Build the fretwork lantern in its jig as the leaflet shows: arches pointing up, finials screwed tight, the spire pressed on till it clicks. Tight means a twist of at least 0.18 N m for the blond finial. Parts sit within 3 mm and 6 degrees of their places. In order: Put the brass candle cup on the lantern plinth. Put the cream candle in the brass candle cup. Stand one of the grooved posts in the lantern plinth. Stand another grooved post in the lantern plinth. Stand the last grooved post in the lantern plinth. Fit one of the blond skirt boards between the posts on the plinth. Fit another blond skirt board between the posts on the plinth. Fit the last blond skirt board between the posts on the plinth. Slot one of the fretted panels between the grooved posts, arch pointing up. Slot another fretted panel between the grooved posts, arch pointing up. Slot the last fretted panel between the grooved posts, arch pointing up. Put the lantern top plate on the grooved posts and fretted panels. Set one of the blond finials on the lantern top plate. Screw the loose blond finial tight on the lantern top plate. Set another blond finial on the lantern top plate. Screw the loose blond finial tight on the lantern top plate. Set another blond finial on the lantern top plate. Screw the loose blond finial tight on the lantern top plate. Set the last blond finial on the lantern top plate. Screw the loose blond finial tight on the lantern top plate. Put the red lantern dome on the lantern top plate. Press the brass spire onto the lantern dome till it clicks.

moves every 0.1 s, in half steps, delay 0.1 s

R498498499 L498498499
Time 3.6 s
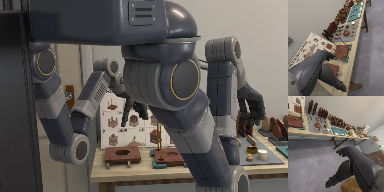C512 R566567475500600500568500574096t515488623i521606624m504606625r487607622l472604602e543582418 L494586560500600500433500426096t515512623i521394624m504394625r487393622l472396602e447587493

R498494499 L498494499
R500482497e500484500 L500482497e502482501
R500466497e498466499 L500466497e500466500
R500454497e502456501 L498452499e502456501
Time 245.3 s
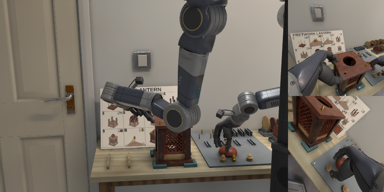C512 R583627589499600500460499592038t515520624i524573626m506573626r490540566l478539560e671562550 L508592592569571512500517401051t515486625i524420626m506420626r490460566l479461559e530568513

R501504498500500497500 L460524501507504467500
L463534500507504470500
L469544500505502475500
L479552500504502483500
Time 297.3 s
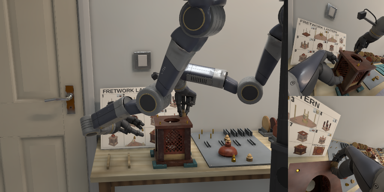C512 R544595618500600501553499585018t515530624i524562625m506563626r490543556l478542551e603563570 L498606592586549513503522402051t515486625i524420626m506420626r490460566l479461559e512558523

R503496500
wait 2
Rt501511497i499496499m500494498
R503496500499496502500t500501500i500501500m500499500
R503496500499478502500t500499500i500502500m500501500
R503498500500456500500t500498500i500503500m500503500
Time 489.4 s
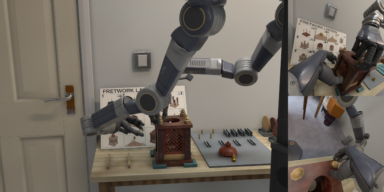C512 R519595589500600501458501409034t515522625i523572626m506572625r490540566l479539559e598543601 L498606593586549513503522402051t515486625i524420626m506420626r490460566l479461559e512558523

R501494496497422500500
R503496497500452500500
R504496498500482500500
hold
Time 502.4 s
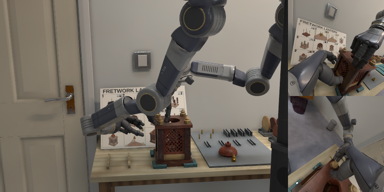C512 R518595589500600501419501442034t515522624i523571626m506571625r490541566l479539559e613555596 L498606593586549513503522402051t515486625i524420626m506420626r490460566l479461559e512558523

R503496500497388500500
R501494498496390499500
R501494496497404500500
R501494496499422502500
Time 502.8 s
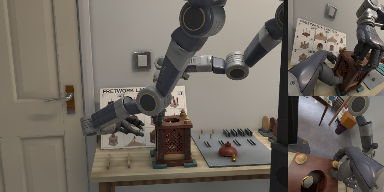C512 R518595589500600500484500401034t515522624i523571626m506571625r490541566l479539559e593540600 L498606593586549513503522402051t515486625i524420626m506420626r490460566l479461559e512558523

R504496498500452500500
hold
hold
R504498501500500500500
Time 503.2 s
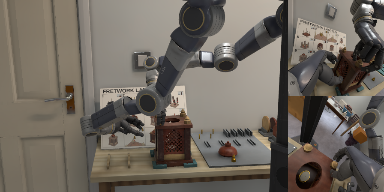C512 R518595589500600500506500400034t515522624i523571626m506571625r490541566l479539559e586535598 L498606592586549514503522402051t515486625i524420626m506420626r490460566l479461559e512558523

hold
hold
Rt500502500i500497500m500498500
R504498498t500504500i500494500m500495500
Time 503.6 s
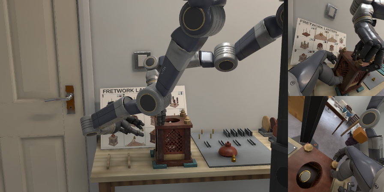C512 R518595589500600500506500400033t515522624i523571626m506571625r490541566l479539559e586534598 L498606592586549513503522402051t515486625i524420626m506420626r490460566l479461559e512558523

hold
R504500498t500503500i500494500m500495500
R504500498t500503500i500494500m500495500
R504500498500506500500t500503500i500494500m500495500
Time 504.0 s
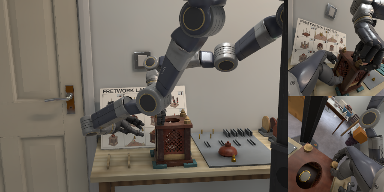C512 R518595589500600500506500400023t515526624i524564626m506564625r490541566l479539559e586534598 L498606592586549513503522402051t515486625i524420626m506420626r490460566l479461559e512558523

R504500501500524500500t500503500i500499499m500495500
R504500501500546500500t500501500i500497499m500499500e550532521
R504498501500566500500t501508498i499493498m500496498r500500498l500500499
R504498501500576500500t502516495i498489497m500492496r500500497l501500497
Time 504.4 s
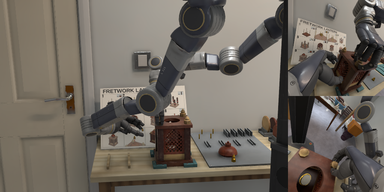C512 R518595588501600500474500403020t515527624i524562626m506563626r490541566l479539559e596541601 L498606592586549514503522402051t515486625i524420626m506420626r490460566l479461559e512558523

R503498500502582501500t502521494i498488497m499489495
R502498501502584501500t502519494i498489496r500500497l501501497
R502498501500582500500r500500497
R502498501500582500500r500500497l500500498
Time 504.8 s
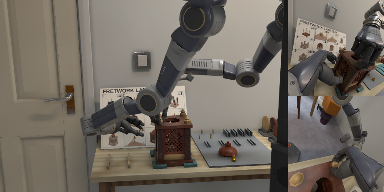C512 R518595588501600500423500436017t515529624i524561625m506563625r490541562l479540555e611554598 L498605592586549514503522402051t515486625i524420626m506420626r490460566l479461559e512558523

R502498501502582501500m500489495r500500497l500500498
R503498500502582501500l500501498
R504498501500582500500r500501497l500501498
R504498501500582500500
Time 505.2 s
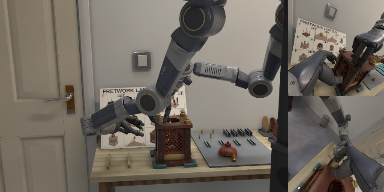C512 R518595588500600500400500492017t515529624i524561625m506563625r490541559l479540553e619562588 L498606592586549514503522402051t515486625i524420626m506420626r490460566l479461559e512558523

R504498501500582500500
R504498501500584500500r499501498l500501499
R504498501501584498500e474500484
R504498501501582498500t502516495i498490497m499490496l500501499
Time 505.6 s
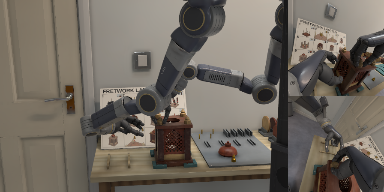C512 R518595588500600499414500552017t515529624i524561625m506563625r490542556l478541551e617564581 L498606592586549513503522402051t515486625i524420626m506420626r490460566l479461559e512558523

R504498501503582500500t502518494m499489495r500501499
R504498501500584500500t502515495i498491497m499491496
R504498501500584500500t501512497i499492498m500492497
R504498501500582500500
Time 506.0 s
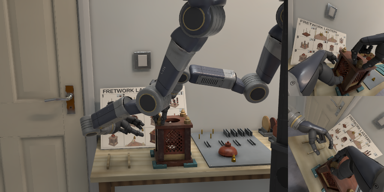C512 R518595589500600500461500592018t516529624i524561625m506562625r490543556l478542551e605561578 L498606592586549513503522402051t515486625i524420626m506420626r490460566l479461559e512558523

R503498500500582500500m500493497
R504498498500582500500i498493498
R504498498501582498500t501515496
R504498498498580499500t501514496
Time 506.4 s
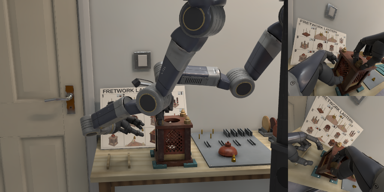C512 R518595589500600500521500598018t515528624i524560626m506562625r490543556l478542551e590554573 L498606593586549513503522402051t515486625i524420626m506420626r490460566l479461559e512558523

R504498498500572500500t501515496m500493497
R504498498500558500500t501513496
R503496497500532500500
R503496497500510500500t502514496
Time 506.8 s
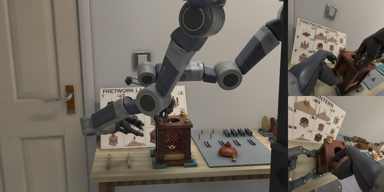C512 R518595589500600500560500580018t515528624i524561626m506563625r490543556l478542551e580546569 L498606593586549513503522402051t515486625i524420626m506420626r490460566l479461559e512558523

Rt502516495i499491497m499491496
Rt502518494i499490496m499490495
Rt501515496i499492497m500492497
R504498498t500505499i499498499m500497499
R504498498499494502500t500499500i499501500m500501500
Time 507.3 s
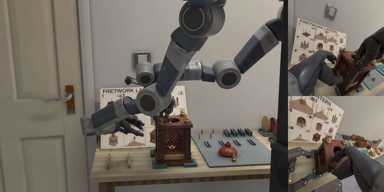C512 R518595589500600500560500580018t515529624i525561626m506563625r490543556l478542551e580546569 L498606592586549513503522402051t515486625i524420626m506420626r490460566l479461559e512558523

R504498498499470502500t500498500i499502500m500502500e521518518
R503498500500440500500t500496500i499503500m500503500
R503500500500414500500t500495500i500503500m500504500
R503500500500398500500t499493500i500509500m500506500r500498504l500498504
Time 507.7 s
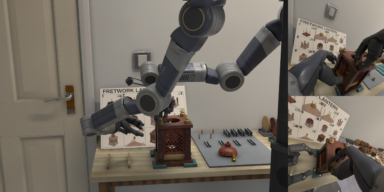C512 R518595589500600500533500594025t516525624i523565626m506566625r490543556l478542551e589553573 L498606592586549514503522402051t515486625i524420626m506420626r490460566l479461559e512558523

R503500500500392500500t499497501i500507500r500499504l500499503
R503500500500390503500r500498507l501498506
R504500498499390502500t500502500e593534523
R504498498500390500500i500499500r500500503l500500503
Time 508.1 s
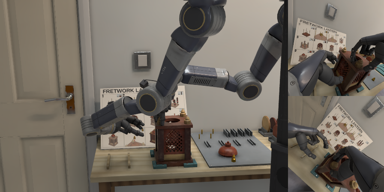C512 R518595588500600499454501589035t515521625i523572626m506571625r490541562l478539556e609563579 L498606592586549514503522402051t515486625i524420626m506420626r490460566l479461559e512558523

R501498498502392501500r500500502l500500502
R501500498500394503500r500500502
R503498500499394502500
R503498503499396502500r500500501l501500501e508476556
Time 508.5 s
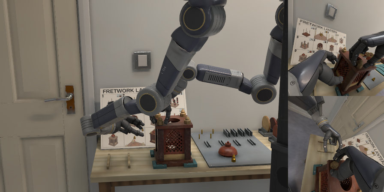C512 R519595588501600500404500528033t515523624i524571626m506571625r490540565l478539559e620564583 L498605592586549514503522402051t515486625i524420626m506420626r490460566l479461559e512558523

R503500503499394502500r500500501
R503500503498392499500
R502500501498390499500
R500498500497388500500
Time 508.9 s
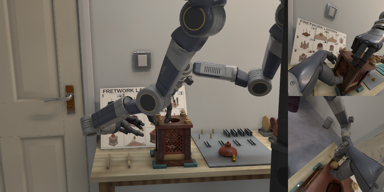C512 R519595588501600501413501451033t515523624i524571626m506571625r490540566l479539560e614554597 L498606593586549514503522402051t515486625i524420626m506420626r490460566l479461559e512558523

R500496500497390500500
R501494498498390499500
R501494498497404500500
R501494498497422500500
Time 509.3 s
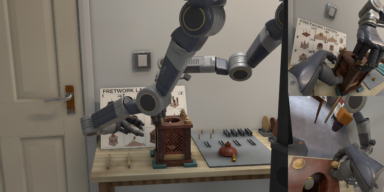C512 R519596589500600501477501403033t515523624i524571626m506571625r490540566l479539560e593539601 L498606593586549513503522402051t515486625i524420626m506420626r490460566l479461559e512558523

R504496498500452500500
R504496498
hold
R504498501500500500500
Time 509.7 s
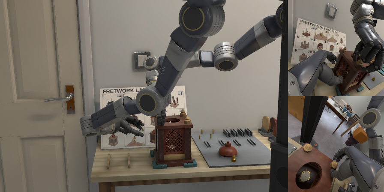C512 R518595588500600500506500400033t515523624i524571626m506571625r490540566l479539560e586534598 L498606592586549514503522402051t515486625i524420626m506420626r490460566l479461559e512558523

hold
hold
Rt500502500i500496500m500497500
Rt500504500i500493500m500495500
